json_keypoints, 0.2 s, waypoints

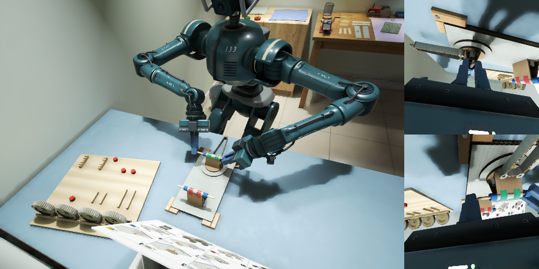R 455 159 70, 52 41 -75, -62 79 0, 0. L 405 278 69, 25 -66 -71, 93 36 0, 14. Base. Camera 805 630 712, -47 -55 -69, -71 70 -9
{"right": {"points": [392.5, 110.1, 160.7, 460.7, 151.4, 70.5, 448.4, 167.2, 70.5]}, "left": {"points": [374.7, 356.7, 154.2, 421.0, 283.7, 69.3, 389.3, 271.5, 69.3]}, "base": [0.0, 0.0, 0.000]}

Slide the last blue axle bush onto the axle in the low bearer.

{"right": {"points": [392.3, 111.1, 160.7, 461.2, 151.3, 70.5, 448.6, 167.5, 70.5]}, "left": {"points": [375.4, 351.3, 154.4, 419.7, 277.9, 69.3, 393.6, 267.5, 69.3]}}
